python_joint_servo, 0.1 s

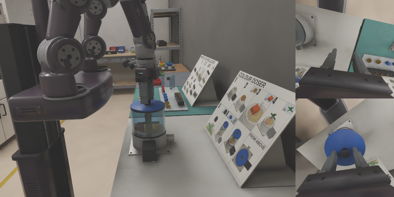R joints -41 17 17 123 -1 24 63, 289 9 198, 0 -1 -100, 36 93 -1, 50. L joints 14 9 34 125 0 11 -14, 305 251 161, 1 0 -100, 0 100 0, 50. Torso joints 829. Base. Camera 306 -812 443, -2 96 -29, 100 0 -5
right.servo_j([-0.717, 0.295, 0.300, 2.138, -0.012, 0.417, 1.094])
right.gripper.move(0.050)
left.servo_j([0.248, 0.158, 0.586, 2.185, 0.002, 0.200, -0.253])
left.gripper.move(0.050)
torso.move(0.829)
base.move(0.000, 0.000, 0.000)

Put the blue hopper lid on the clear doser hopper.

right.servo_j([-0.685, 0.222, 0.264, 2.165, -0.004, 0.502, 1.051])
left.servo_j([0.247, 0.158, 0.586, 2.186, 0.002, 0.200, -0.251])
